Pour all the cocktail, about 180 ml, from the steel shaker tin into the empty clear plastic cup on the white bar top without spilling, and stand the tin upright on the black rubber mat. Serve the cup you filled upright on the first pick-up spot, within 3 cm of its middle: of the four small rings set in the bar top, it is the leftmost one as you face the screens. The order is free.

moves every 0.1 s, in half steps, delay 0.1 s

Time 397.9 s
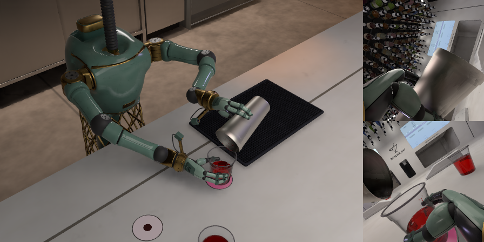C540 R530735469595517527527500404064t514501605i519578605m504578605e433710496 L547699486582540458488583555069t513502605i517420606m504421605e522697573

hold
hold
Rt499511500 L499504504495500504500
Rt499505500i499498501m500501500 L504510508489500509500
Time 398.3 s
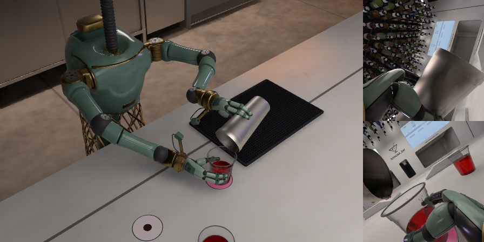C540 R530735469595517527527500404064t514501605i519578605m504578605e433710496 L547699486582540458488583555069t513502605i517420606m504421605e522697573

Rt499495500i499505501m500508501 L507516512483500515500e503524502
Rt499489499i499507500m500511500 L508520513478500522500e505532503
Rt499489498i500509498m500510500 L510524514476500525500
Rt500492498i500506498m500505499 L509526516474500524500
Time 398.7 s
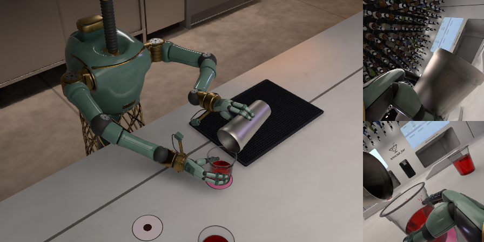C540 R530735469595517526527500404076t513496605i518584606m504585606e433710496 L549703488577543453478587544069t513502605i517420606m504421605e523702574

Rt500497499 L510526521474500524500
L510528524473500525500
Rt500501500i500501500 L511528529473500525500
R491496506 L515528534475500526500
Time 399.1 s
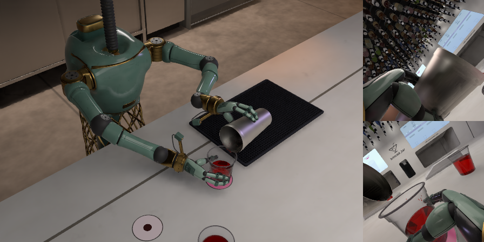C540 R530735469595517526527500404080t513489603i518588604m504589605e433710496 L552709491568547444461588527069t513502605i517420606m504421605e525707578

R477496502 L518524541475500526500
R459494496 L516520547476500525500
R439492490 L516516554474500524500
R425488483 L519512558473500525500e510522550
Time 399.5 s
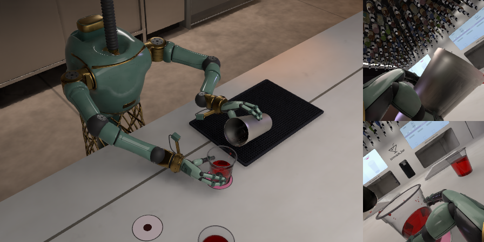C540 R526735468595517526527500404080t513490603i518589604m504590605e429709493 L556715499558548435443582510069t513502605i517420606m504421605e528711586

R415482476 L522508561475500526500
R409474470 L522506563475500526500
R412468470 L523504566475500526500
R416464470 L522504563476500525500
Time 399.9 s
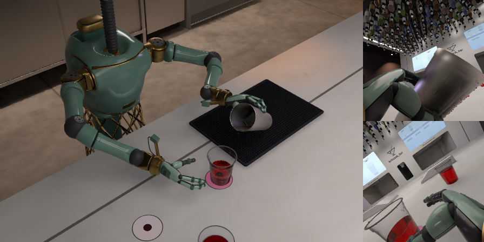C540 R509732462595517526526500404080t513490603i518589604m504590605e412705487 L561717512548545425428569495069t513502605i517420606m503420605e530714600

R427464472 L522504563474500524500
R439468476 L521506562475502526500
R455476481 L519504558475502526500
R467484488 L514502555475500526500
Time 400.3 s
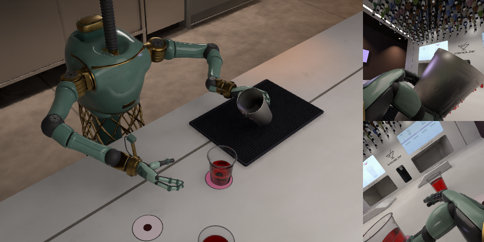C540 R493724455595517526527500404080t513490603i518589604m504590605e396703486 L566718526539538416416551485069t513502605i517420606m503420605e529713615

R482492495 L511504551475500526500t502467498i500522500m500511499
L511504548475500526500
R498498503 L510504543476500525500
L509506537476502525500
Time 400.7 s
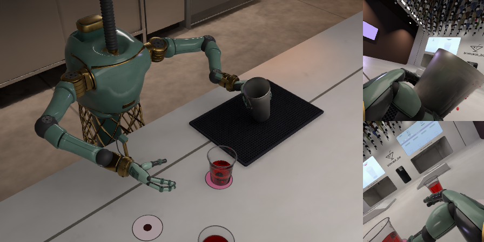C540 R489722453595517526527500404080t513490603i518589604m504590605e392705487 L569719537531528409407529477069t512502605i517420606m503421605e526710626

L506510531476502525500
L505514525479500524500
L502520518483498518500
L499524512489500512500
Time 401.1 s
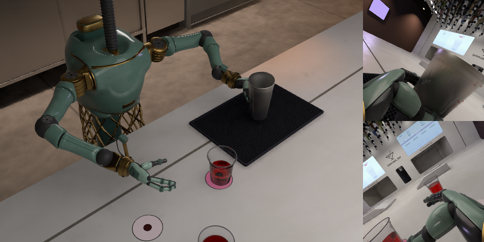C540 R489722453595517526527500404080t513490603i518589604m504590605e392705487 L571721544526517405403506475069t512502605i517420606m503421605e523708632

L501522506
L501518503
L497512501
hold
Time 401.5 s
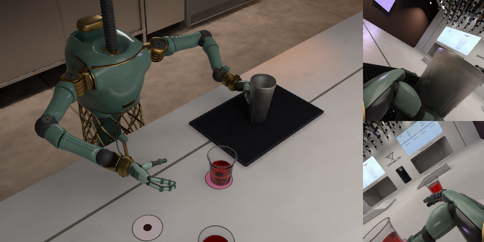C540 R488722453595517526527500404080t513490603i518589604m504590605e392705487 L572725546525514404403500475069t514502605i518420606m504421605e523708632

hold
hold
R502500501
hold
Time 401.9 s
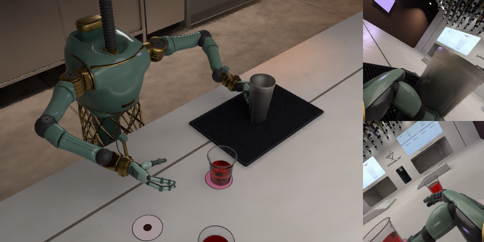C540 R488722453595517526527500404080t513490603i518589604m504590605e393705487 L571725546525514404403501475069t515502605i519420606m504421605e523708632

L498508499t500480501i499513501m500506500
Lt500497500i500502500m500501500
L498508499t500501500i500499500m500499500
Lt499502500i500498500m500498500
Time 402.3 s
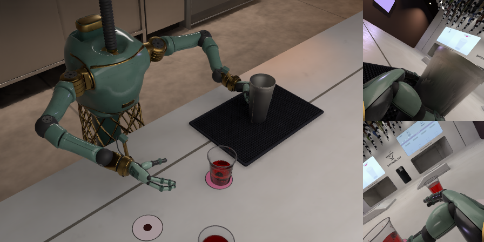C540 R489722453595517526527500404080t513490603i518589604m504590605e393705487 L571726546525514404403501475071t516503605i519419606m504420605e523708632

Lt499503500i500497500m500496500
Lt499504499i499495499m500492500
Lt498505499i499495499m499492500
R497498505 L496498502i499496499m499495500
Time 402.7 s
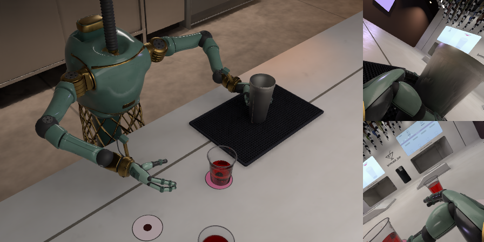C540 R489722453595517526527500404080t513490603i518589604m504590605e392705487 L572727545525514404403500475079t515507604i519415605m504415605e523708632

L496498509
L490498525
L483498547
L479496568
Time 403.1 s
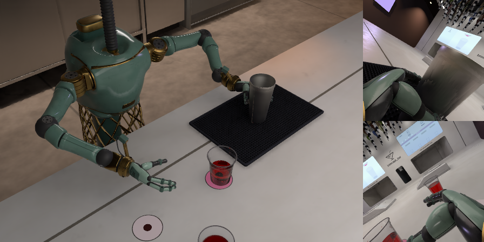C540 R489722453595517526527500404080t513490603i518589604m504590605e392705487 L571726548525514404403500475081t513511603i518412604m503411605e522707634

L476492583498500499500i500499500e459452547
L473482590
L472472585
L473460569
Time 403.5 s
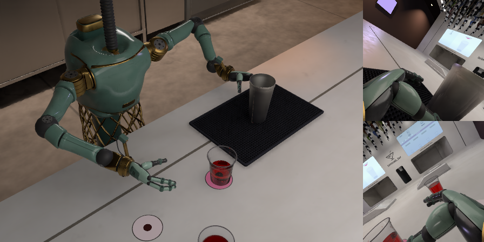C540 R489722453595517526527500404080t513490603i518589604m504590605e392705487 L566724565525514404403500475081t513511603i518410604m503410605e512697645

L478456548
L485458526
L491470510
L495484504
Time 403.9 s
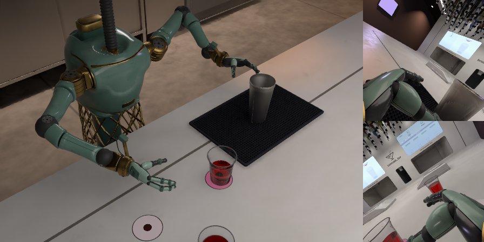C540 R489722453595517526527500404080t513490603i518589604m504590605e393705487 L562715576525514404403500475081t513511603i518411604m503410605e500689652

hold
hold
hold
hold
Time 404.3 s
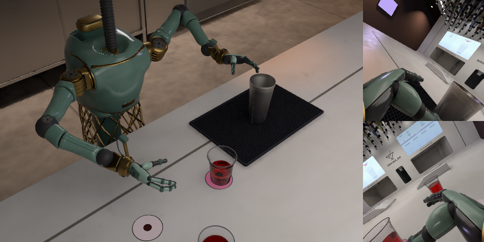C540 R489722453595517526527500404080t513490603i518589604m504590605e393705487 L561713576525514404403500475081t513511603i518411604m503410605e498688653

hold
hold
hold
hold
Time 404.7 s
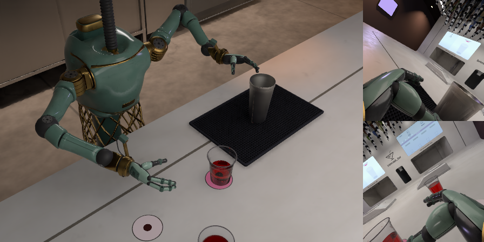C540 R489722453595517526527500404080t513490603i518589604m504590605e393705487 L561713576525514404403500475081t513511603i518411604m503410605e498688653

hold
hold
hold
hold
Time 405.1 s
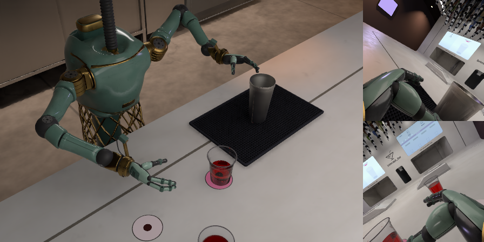C540 R489722453595517526527500404080t513490603i518589604m504590605e393705487 L561713576525514404403500475081t513511603i518411604m503410605e498688653

hold
hold
hold
hold
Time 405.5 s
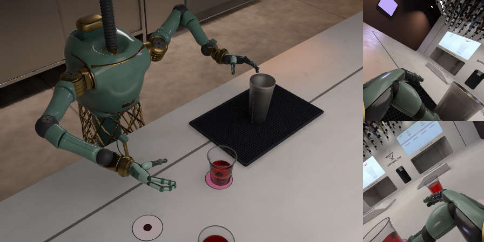C540 R489722453595517526527500404080t513490603i518589604m504590605e393705487 L561713576525514404403500475081t513511603i518411604m503410605e498688653

hold
hold
hold
hold
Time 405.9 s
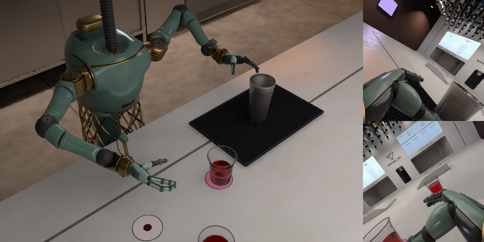C540 R489722453595517526527500404080t513490603i518589604m504590605e393705487 L561713576525514404403500475081t513511603i518411604m503410605e498688653

done
